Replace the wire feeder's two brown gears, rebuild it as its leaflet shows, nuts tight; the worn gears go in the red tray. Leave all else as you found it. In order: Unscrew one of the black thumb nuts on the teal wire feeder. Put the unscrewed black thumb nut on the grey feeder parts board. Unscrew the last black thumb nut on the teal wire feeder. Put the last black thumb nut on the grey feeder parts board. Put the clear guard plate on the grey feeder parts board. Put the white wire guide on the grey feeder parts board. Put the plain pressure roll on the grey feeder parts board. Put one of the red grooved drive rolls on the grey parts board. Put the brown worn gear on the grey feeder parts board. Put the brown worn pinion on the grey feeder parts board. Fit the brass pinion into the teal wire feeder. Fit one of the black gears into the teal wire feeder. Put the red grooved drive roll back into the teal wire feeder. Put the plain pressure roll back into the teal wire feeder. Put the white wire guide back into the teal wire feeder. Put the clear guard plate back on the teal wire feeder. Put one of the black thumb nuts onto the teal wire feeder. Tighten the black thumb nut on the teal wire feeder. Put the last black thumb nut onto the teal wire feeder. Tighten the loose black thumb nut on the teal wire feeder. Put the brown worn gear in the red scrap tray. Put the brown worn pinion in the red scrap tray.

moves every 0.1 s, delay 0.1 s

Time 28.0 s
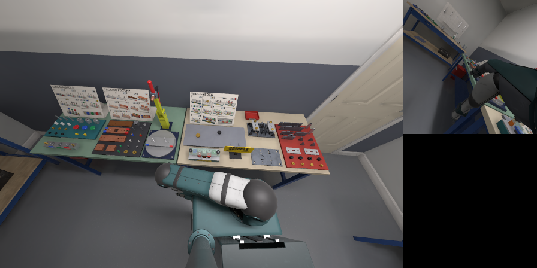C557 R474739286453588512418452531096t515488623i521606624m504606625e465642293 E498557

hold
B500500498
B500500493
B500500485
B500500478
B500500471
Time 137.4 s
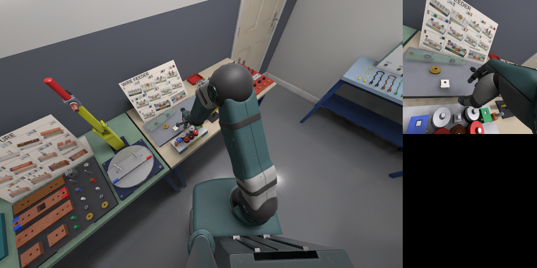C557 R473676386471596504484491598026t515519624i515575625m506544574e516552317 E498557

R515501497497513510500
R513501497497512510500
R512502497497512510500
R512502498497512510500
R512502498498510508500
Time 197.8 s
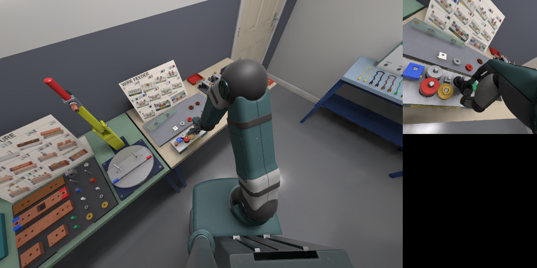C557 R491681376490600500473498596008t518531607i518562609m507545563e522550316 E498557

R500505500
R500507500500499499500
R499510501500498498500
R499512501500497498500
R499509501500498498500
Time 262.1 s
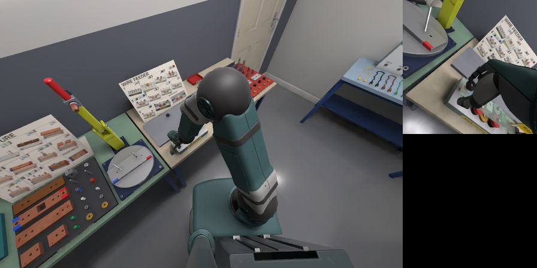C557 R463678350500600500433500574034t515515625i516584626m506543574e510546303 E498557

R524500496500504500500i499492500
R518500486500501500500i500491500
R503500484500498500500i500493499
R489500487500495499500i500499500
R480500490500494500500i501502500
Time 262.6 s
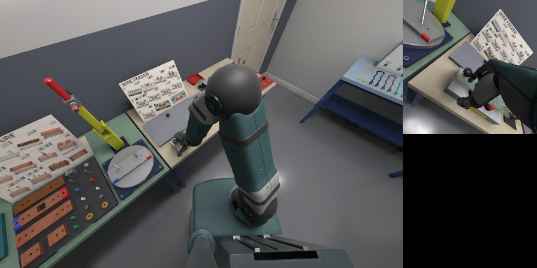C557 R470679347500600500436500577029t515514625i514575625m506543574e513544301 E498557

R474500493500494500500i501507501
R474501504i501511501
R481501514i500512501
R497500516500502500500i500508500
R510500513500504500500i499500500
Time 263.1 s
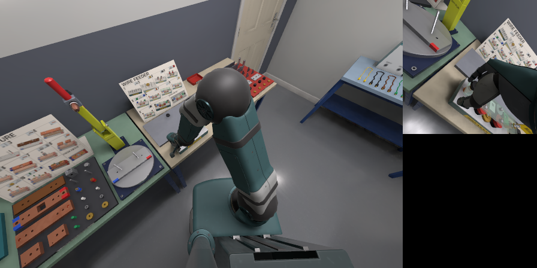C557 R461679348500600500431500572033t515515625i516582626m506543574e510546302 E498557

R510500508500503500500i500497500
Ri500495500
R502500501i500494500
hold
R504500500500501500500i499493499
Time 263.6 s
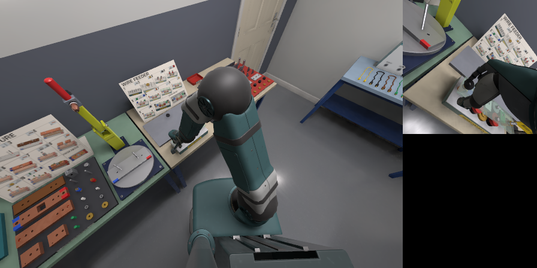C557 R463679351500600500434500575034t515514625i516583626m506543574e511546303 E498557

R513500502500503500500
R522500502500505500500i499492499
R524500495i500490499
R518500486i501490500
R502500484500498500500i501496500
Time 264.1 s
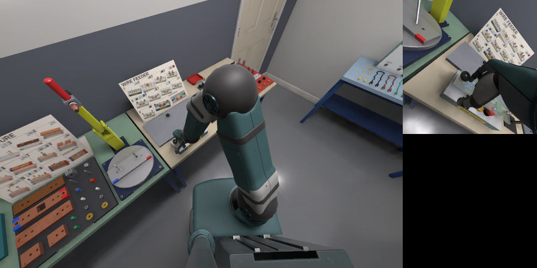C557 R470679350500600500437500578030t515514625i515576625m506543574e514545302 E498557

R489500487500495500500i500503501
R480500490500494500500i500505501
R474500493500494500500i500508501
R475501504i500511501
R482501514i500512500
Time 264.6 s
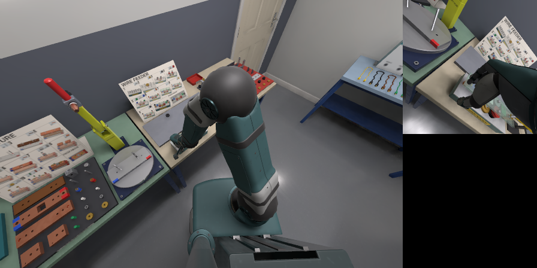C557 R464678345500600500431500573028t515515625i516571625m506543574e510545301 E498557

R498500517499503500500
R512499514500505500500i500501500
R520500510500505500500i500497500
R524501505500505500500
R524500496500504500500i499492500
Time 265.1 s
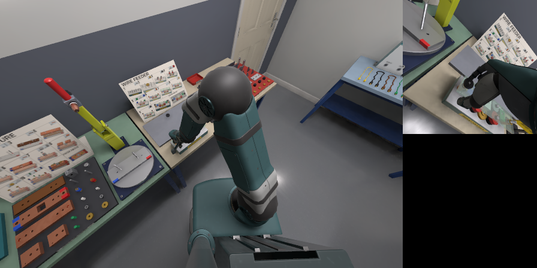C557 R466679352500600500436500577035t515514625i515586625m506543574e513546304 E498557

R518500487500501500500i500491500
R503500484500498500500i500493500
R489501486500495500500i500499500
R480500490500494500500i501502500
R474500493500494500500i501507501
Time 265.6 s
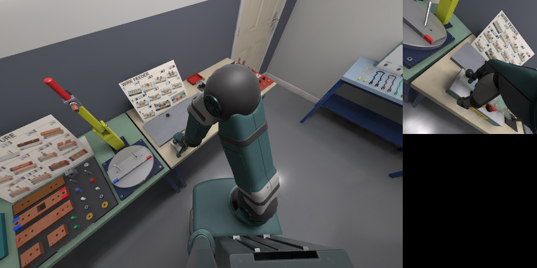C557 R468679345500600500434500575028t515514625i514572625m506543574e512545301 E498557

R474501504500496500500i501511501
R482501514i500512501
R497500517500502500500
R512500514500505500500i499500500
R520500510500506500500i499497500
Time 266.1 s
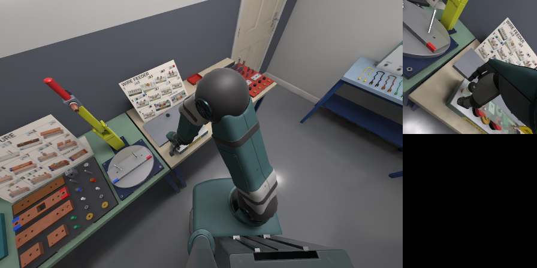C557 R461679349500600500432500573033t515515625i516583626m506543574e510547302 E498557

R524500505500505500500i499495500
R524500496500504500500i500492499
R518500487500501500500i501491499
R503500484500498500500
R489501486500495499500i500501500
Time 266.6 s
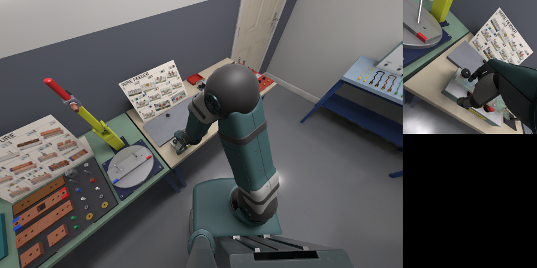C557 R471679348500600500437500578031t515514625i515577625m506543574e513545302 E498557

R480500490500494499500
R473500493500494500500i501507501
R474501504i500510502
R482501514i500512501
R497500517500502500500i499506500
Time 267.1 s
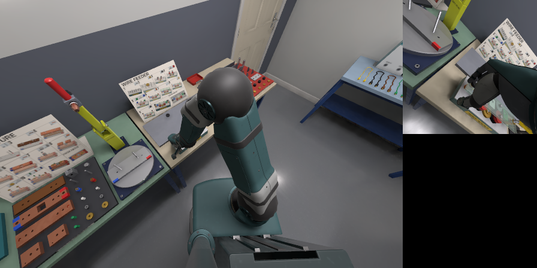C557 R462679346500600500431500572031t515515625i516579626m506543574e510546302 E498557

R512500514500505500500i499500500
R520500510500506500500i500497500
R524500505500505500500i500495500
R524500496500503500500i500492500
R518500487i500491500
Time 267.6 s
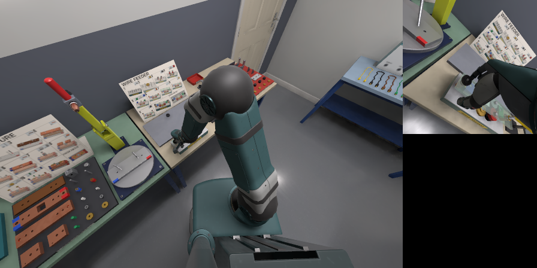C557 R467679352500600500436500577035t515514625i515585626m506543574e512546304 E498557

R503500484500498500500i501494499
R489501486500495500500i500500499
R480500490500494500500i500502500
R474500493500494500500i501507501
R474501504i500511502
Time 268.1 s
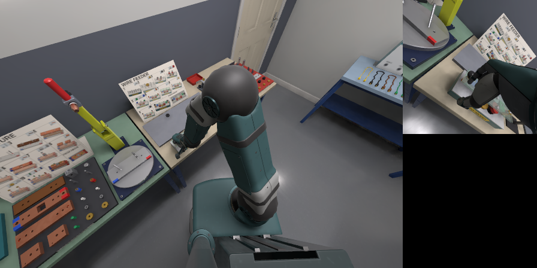C557 R467679345500600500433500574027t515514625i515571624m506543574e511545301 E498557

R481501514i500512501
R497500517499502500500
R511500514500504500500i500500499
R510499508500503500500i500497500
hold
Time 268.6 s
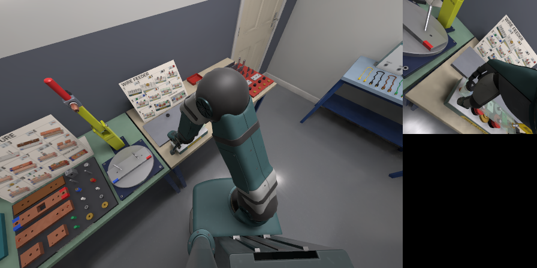C557 R462679351500600500433500574034t515515625i516584625m506543574e510547303 E498557

R502500501i499494500
Ri499494500
R504500501500501500500i499493500
R513500502500503500500
R522501501500504500500i500492500
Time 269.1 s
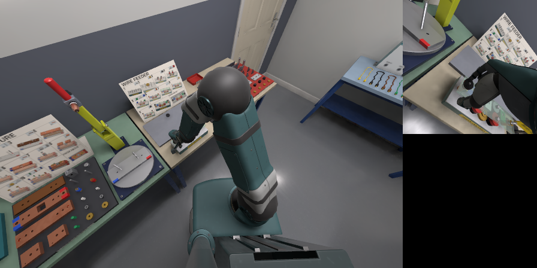C557 R463679351500600500434500575034t515514625i515583626m506543574e511547304 E498557

R523501494500503500500i500490499
R517500486
R502500485500498500500
R489500487500495500500i500503500
R480500490500494500500i500504501
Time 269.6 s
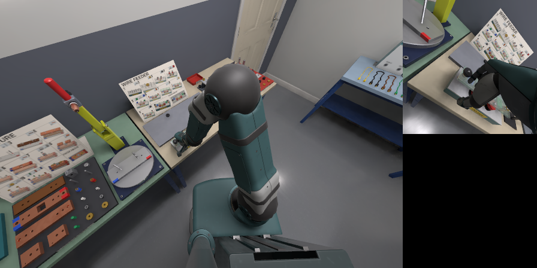C557 R471679348500600500436500577029t515514625i515574625m506543574e513545302 E498557

R474500493500494500500i501508501
R475501504i501512501
R482501514i500513501
R497500517499502500500i500508500
R512500514500505500500i499500500
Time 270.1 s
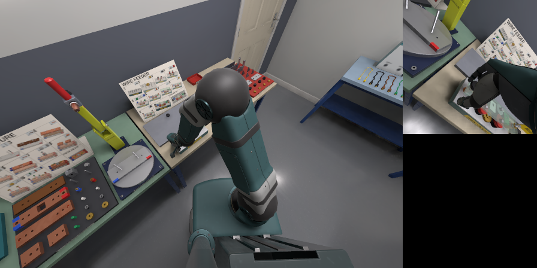C557 R461679347500600500431500572032t515515625i516581626m506543574e509546302 E498557

R520500510500506500500i500497500
R524500505500505500500i500495500
R524500495500503500500i500492500
R518500486i500491500
R503500484500498500500
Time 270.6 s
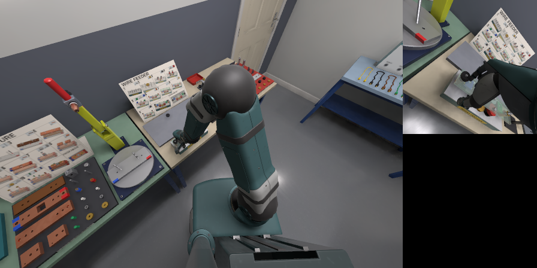C557 R470679351500600500437500578033t515514625i515583626m506543574e513546303 E498557

R489501487500495500500i500499500
R480500490500494500500i500502500
R474500493500494500500i501506500
R474501504i500510501
R481501514i500512501
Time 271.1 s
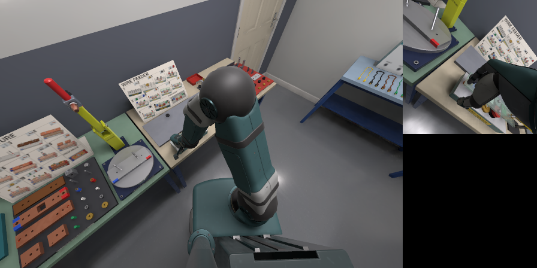C557 R464679345500600500432500573027t515515625i516571625m506543574e510545301 E498557

R497500517500502500500i500508500
R512500514500505500500i500501500
R520500510500506500500i500498500
R524500505500505500500i499495500
R524500495500503500500i499492500
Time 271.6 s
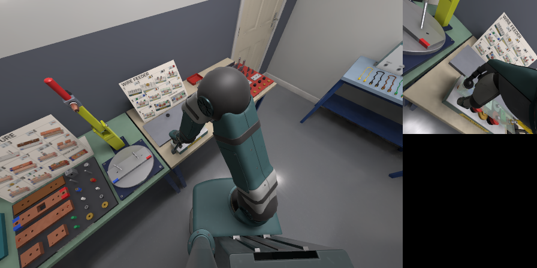C557 R466679352500600500436500577035t515514625i516586626m506543574e512546304 E498557

R518500486i500491500
R503500485500498500500
R489501487500495499500i500499500
R480500490500494500500i501502500
R474501493500494500500i501507500
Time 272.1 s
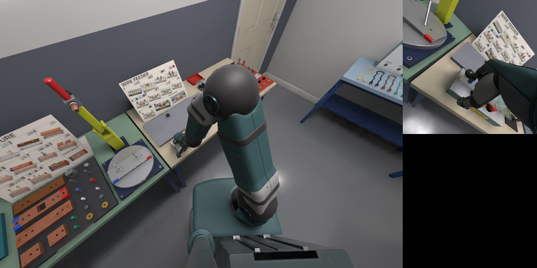C557 R469679346500600500435500576029t515514625i514573625m506543574e512545302 E498557

R474501503i501511501
R481501514i500513501
R497500517500502500500
R512500514500505500500i499500500
R520500510500506500500i500497500
